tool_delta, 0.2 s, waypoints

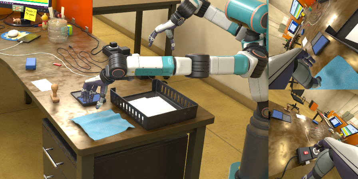R 168 687 2068, 0 100 0, -96 0 26, 93, tips 15 -10 122, 21 103 119, 4 105 123, -13 105 119, -28 101 98. L -122 801 1642, -23 96 -17, 58 0 -82, 44, tips 15 -16 122, 21 -77 123, 4 -73 123, -12 -74 120, -28 -78 107. Camera 858, 2 41 91, 100 -5 0

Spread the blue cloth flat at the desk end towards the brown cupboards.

R500500500 L501501508500500500492t500494500i500504500m500503500r500503500l500504500
